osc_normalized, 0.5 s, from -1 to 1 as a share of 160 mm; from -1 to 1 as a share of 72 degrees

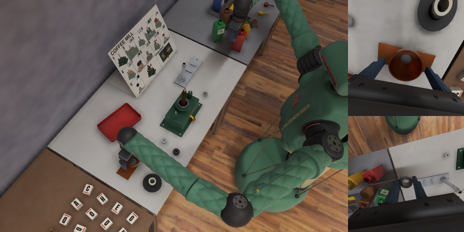R 509 -302 242, 0 0 -100, 38 93 0, 34. L 910 366 54, 0 0 -100, 38 93 0, 107. Camera 691 897 1384, 4 -51 -86, -99 -15 4

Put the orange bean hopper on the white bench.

[-0.002, -0.002, 0.000, 0.000, 0.000, 0.000, 0.99, -0.001, -0.002, 0.120, 0.000, 0.000, 0.000, -0.94]
